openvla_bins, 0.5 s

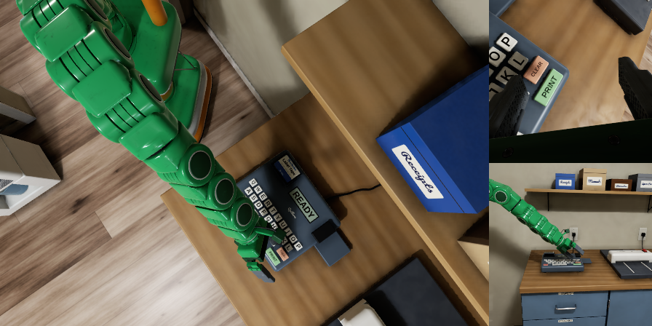R 71 247 833, 48 66 57, -24 73 -64, 94. Camera 974, 0 -13 -99

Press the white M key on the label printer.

129 132 143 128 128 128 255
